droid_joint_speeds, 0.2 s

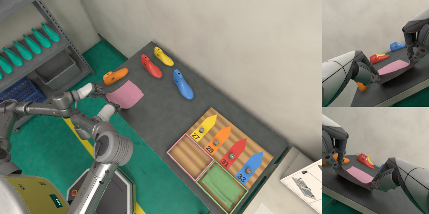R joints 107 16 -100 102 -145 86 -50, 612 128 75, 50 12 -85, 86 -8 50, 0, tips 17 43 136, 19 57 136, 7 49 68, -11 47 60. L joints 21 64 -37 129 6 -49 74, 625 260 76, 48 -22 -85, -86 8 -50, 0, tips 17 -43 135, 18 -56 136, 7 -48 68, -11 -47 60. Torso joints 603. Base. Camera 514 -379 978, 26 31 -91, 65 -76 -7

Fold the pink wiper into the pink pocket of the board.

[0.04, 0.07, 0.04, -0.01, 0.08, -0.08, -0.08, 1.00, 0.000, 0.000, 0.000, 0.000, 0.000, 0.000, 0.000, 0.000, 0.000, 0.000, 0.000, 0.000, 0.18, 0.07, -0.06, 0.01, 0.23, -0.10, -0.04, 1.00, 0.000, 0.000, 0.000, 0.000, 0.000, 0.000, 0.000, 0.000, 0.000, 0.000, 0.000, 0.000, 0.000, 0.000, 0.000, 0.00]
